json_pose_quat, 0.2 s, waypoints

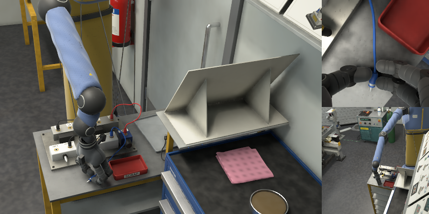R 938 -555 8, -4 14 -99, 95 32 0, 5, tips 0 -17 159, 15 10 160, -15 12 161. Base. Camera 1937 -1088 1116, -63 52 -57, 60 80 6
{"arm": {"position": [0.938, -0.555, 0.008], "rotation": [0.059, -0.583, -0.809, -0.044], "gripper": 0.005, "thumb": [0.000, -0.017, 0.159], "index": [0.015, 0.010, 0.160], "middle": [-0.015, 0.012, 0.161]}, "base": [0.000, 0.000, 0.000]}

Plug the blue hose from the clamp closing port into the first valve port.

{"arm": {"position": [0.938, -0.555, 0.009], "rotation": [0.057, -0.587, -0.807, -0.043], "gripper": 0.001, "thumb": [0.000, -0.014, 0.158], "index": [0.015, 0.005, 0.159], "middle": [-0.015, 0.011, 0.159]}, "base": [0.000, 0.000, 0.001]}
